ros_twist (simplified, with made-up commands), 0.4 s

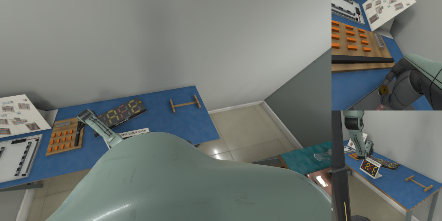R 590 455 55, 0 1 -100, 72 70 1, 10, tips 15 36 148, 25 76 150, 8 54 83, -13 51 75. Base. Camera 95 -18 863, 50 -14 -86, -26 -96 0

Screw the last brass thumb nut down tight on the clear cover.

twist: {linear: {x: 0.000, y: 0.000, z: 0.000}, angular: {x: 0.00, y: 0.00, z: 0.00}}
gripper: {position: 0.015}
thumb: {thumb_x: 0.001, thumb_y: -0.034, thumb_z: 0.006}
index: {index_x: -0.006, index_y: 0.032, index_z: 0.007}
middle: {middle_x: 0.000, middle_y: 0.000, middle_z: 0.000}
ring: {ring_x: 0.000, ring_y: 0.000, ring_z: 0.000}
cmd_vel: {linear: {x: 0.000, y: 0.000}, angular: {z: 0.000}}
